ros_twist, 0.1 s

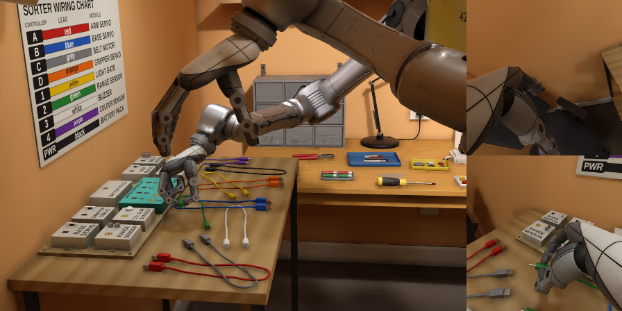R 636 -253 63, 4 54 -84, 100 -7 0, 0, tips 18 39 122, 21 61 123, 7 49 67, -11 47 60. L 638 218 338, 0 0 -100, -100 0 0, 104, tips 9 10 133, 25 -112 135, 6 -113 135, -11 -113 131. Base. Camera 757 989 545, -19 -94 -28, -98 21 -4

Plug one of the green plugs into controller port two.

right_twist: {linear: {x: 0.010, y: -0.017, z: 0.055}, angular: {x: -0.53, y: 0.03, z: 0.00}}
right_gripper: {position: 0.000}
right_thumb: {thumb_x: 0.000, thumb_y: 0.000, thumb_z: 0.000}
right_index: {index_x: 0.000, index_y: 0.000, index_z: 0.000}
right_middle: {middle_x: 0.000, middle_y: 0.000, middle_z: 0.000}
right_ring: {ring_x: 0.000, ring_y: 0.000, ring_z: 0.000}
left_twist: {linear: {x: 0.000, y: 0.000, z: 0.000}, angular: {x: 0.00, y: 0.00, z: 0.00}}
left_gripper: {position: 0.104}
left_thumb: {thumb_x: 0.000, thumb_y: 0.000, thumb_z: 0.000}
left_index: {index_x: 0.000, index_y: 0.000, index_z: 0.000}
left_middle: {middle_x: 0.000, middle_y: 0.000, middle_z: 0.000}
left_ring: {ring_x: 0.000, ring_y: 0.000, ring_z: 0.000}
cmd_vel: {linear: {x: 0.000, y: 0.000}, angular: {z: 0.00}}
